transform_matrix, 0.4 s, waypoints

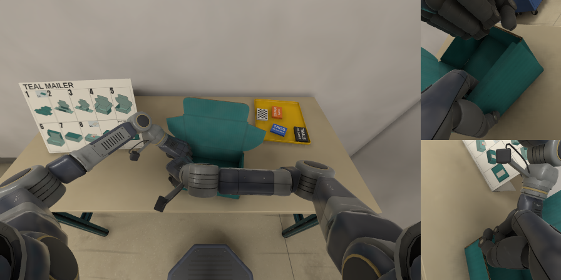R 358 110 940, 6 4 -100, 76 65 7, 0, tips 35 65 102, 21 42 63, 5 40 64, -10 37 59, -22 38 55. L 469 120 878, 11 -10 -99, 36 93 -5, 3, tips 15 -41 123, 19 -60 125, 4 -58 124, -13 -55 122, -28 -56 109. Base. Head 0 52. Camera 108 1 1491, 61 0 -79, 0 -100 0
right matrix: -0.650 0.758 0.056 0.358 0.760 0.649 0.036 0.110 -0.009 0.066 -0.998 0.940; gripper: 0.000; thumb: 0.035 0.065 0.102; index: 0.021 0.042 0.063; middle: 0.005 0.040 0.064; ring: -0.010 0.037 0.059; little: -0.022 0.038 0.055
left matrix: -0.925 0.363 0.111 0.469 0.354 0.930 -0.099 0.120 -0.139 -0.052 -0.989 0.878; gripper: 0.003; thumb: 0.015 -0.041 0.123; index: 0.019 -0.060 0.125; middle: 0.004 -0.058 0.124; ring: -0.013 -0.055 0.122; little: -0.028 -0.056 0.109
base: 0.000 0.000 0.000
head: 0.000 0.907

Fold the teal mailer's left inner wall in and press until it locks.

right matrix: -0.632 0.773 0.052 0.359 0.775 0.631 0.043 0.111 0.000 0.067 -0.998 0.938; thumb: 0.035 0.066 0.103; little: -0.022 0.037 0.056
left matrix: -0.926 0.361 0.111 0.469 0.351 0.931 -0.096 0.120 -0.138 -0.050 -0.989 0.877; gripper: 0.000; thumb: 0.015 -0.069 0.109; index: 0.020 -0.040 0.117; middle: 0.005 -0.050 0.120; ring: -0.012 -0.051 0.120
